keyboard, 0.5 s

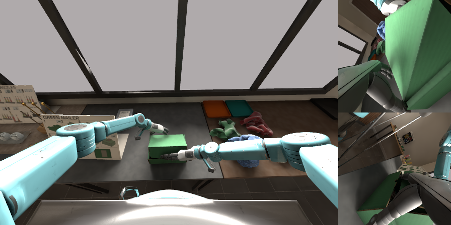R 64 672 251, -20 90 39, -98 -15 -15, 96, tips 40 -31 112, 25 135 107, 9 161 92. L -72 681 398, -1 98 17, -100 0 -8, 83, tips 15 2 125, 21 -96 125, 4 -95 125. Base. Head 0 49. Camera 1599, 0 75 66, 100 0 0

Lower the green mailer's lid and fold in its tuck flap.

R> middle -10 -9 10
